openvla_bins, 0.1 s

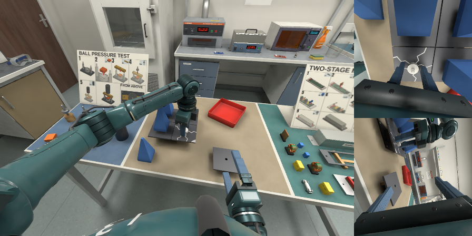R 166 150 439, 1 -64 77, 0 -77 -64, 110. L 34 49 606, -1 74 67, 38 -62 69, 41. Base. Camera 515, 0 -74 -67

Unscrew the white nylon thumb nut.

128 128 128 128 128 128 255 128 128 128 128 162 159 96 128 128 128
